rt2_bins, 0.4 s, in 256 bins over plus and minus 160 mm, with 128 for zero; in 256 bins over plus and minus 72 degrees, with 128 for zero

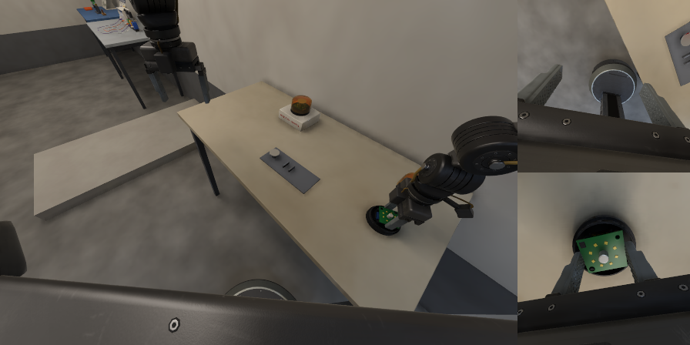R 383 -378 42, 0 0 -100, -95 33 0, 57. L 572 240 296, 0 0 -100, 0 -100 0, 110. Camera 126 6 534, 63 4 -78, 7 -100 0

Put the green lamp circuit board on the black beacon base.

0 128 128 129 128 128 128 145 128 128 128 128 128 128 0
